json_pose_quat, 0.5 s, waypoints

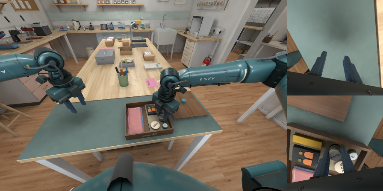R 394 -148 46, 0 0 -100, -87 -49 0, 26. L 455 224 111, -1 0 -100, 86 -50 -1, 40. Base. Camera 113 -13 437, 75 -12 -66, -16 -99 0
{"right": {"position": [0.394, -0.148, 0.046], "rotation": [0.002, 0.864, -0.504, 0.001], "gripper": 0.026}, "left": {"position": [0.455, 0.224, 0.111], "rotation": [0.002, -0.867, -0.498, 0.003], "gripper": 0.040}, "base": [0.000, 0.000, 0.000]}

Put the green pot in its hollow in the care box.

{"right": {"position": [0.394, -0.150, 0.038], "rotation": [0.000, 0.865, -0.501, -0.004], "gripper": 0.000}}
